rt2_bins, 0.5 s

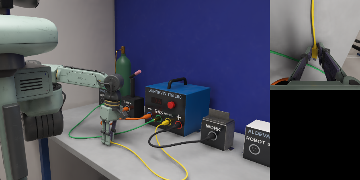R 528 63 21, -10 5 -99, -99 -11 10, 19. Base. Camera -45 -698 450, 67 71 -22, 72 -69 0

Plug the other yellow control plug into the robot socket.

0 126 127 129 133 114 127 214 128 128 128
